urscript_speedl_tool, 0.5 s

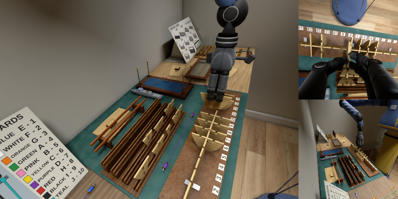R 207 342 446, -6 99 -9, -46 -11 -88, 0, tips 0 -12 176, 15 9 178, -15 9 178. Base. Camera 509, -7 59 80, 99 12 0

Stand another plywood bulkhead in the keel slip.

speedl(in_tool([0.023, -0.037, 0.018, 0.01, 0.00, 0.11]), a=5)
rq_move(255)
set_thumb([0.000, 0.000, 0.000])
set_index([0.000, 0.000, 0.000])
set_middle([0.000, 0.000, 0.000])
set_base([0.000, 0.000, 0.000])
